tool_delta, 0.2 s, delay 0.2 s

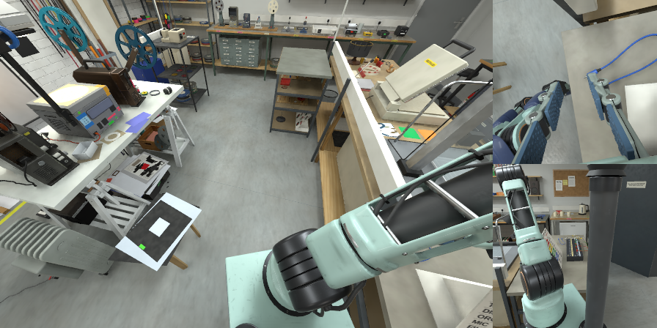R 574 557 157, -18 96 23, 97 21 -11, 40. Base. Camera 1588, 0 76 65, 100 0 0

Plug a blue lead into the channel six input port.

R495523537513468570500 B500500500
